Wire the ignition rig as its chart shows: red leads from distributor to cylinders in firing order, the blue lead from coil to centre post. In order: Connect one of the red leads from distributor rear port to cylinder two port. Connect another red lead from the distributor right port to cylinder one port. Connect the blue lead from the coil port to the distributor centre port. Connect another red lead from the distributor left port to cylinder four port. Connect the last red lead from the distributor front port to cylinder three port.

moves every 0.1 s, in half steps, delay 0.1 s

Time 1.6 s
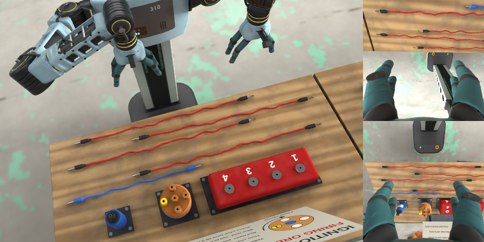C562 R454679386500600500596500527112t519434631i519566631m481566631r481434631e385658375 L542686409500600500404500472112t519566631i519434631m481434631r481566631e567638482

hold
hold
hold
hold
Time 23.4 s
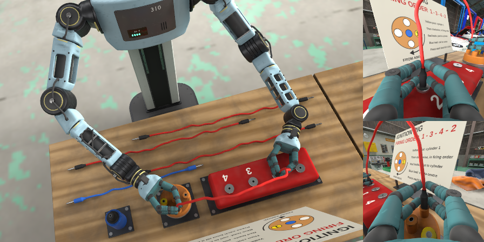C562 R480731297580501441441501420002t519492632i519510632m481514631r481489630e383704380 L565740327460500408408499540003t519508632i519489632m481487631r481512631e554722445

Rt500527483i500462473m500463476r500534477 Lt500472482i500538473m500537475r500463475
Rt500518489i500472483m500472485r500525486 Lt500481488i500528483m500528484r500473484
Rt500502496i500493495m500491496r500507497 Lt500498496i500508495m500509496r500492496
Rt500491499i500507499m500503500r500495501 Lt500509499i500494499m500497500r500505500
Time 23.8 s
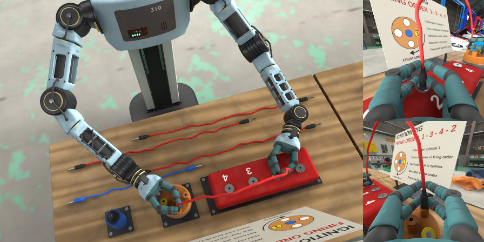C562 R480731297580501441441501420002t519491632i519510632m481514631r481489630e383704380 L565740327460500408408499540003t519508632i519489632m481487631r481512631e554722445

R498492503t500491500i500509500m500505500r500493501 Lt500510500i500492500m500495500r500506500
Rt500490501i500510501m500505500r500494501 Lt500510500i500490501m500495500r500506500
Rt500496500i500506500 Lt500504500i500494501m500496500r500504500
Rt500499500i500502500m500501500r500499500 Li500498500m500499500r500501500
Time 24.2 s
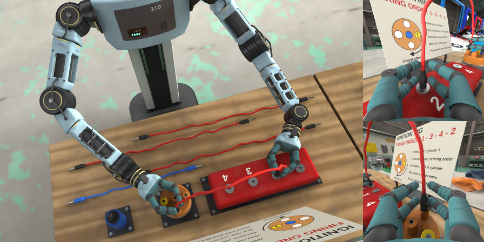C562 R480729297580500441441500420018t518483631i519517631m481518631r481483631e383704380 L565739327460499408408499540018t519518631i519483631m481483631r481517631e554721445

R495500504501500503500t500501500 L502500504502500497500t500499500
R480494518502496513500i500499500 L513490521509506489500i500501500
R461486535502492524500 L525484540518512478500
R450482550503488534500 L537480552520516470500
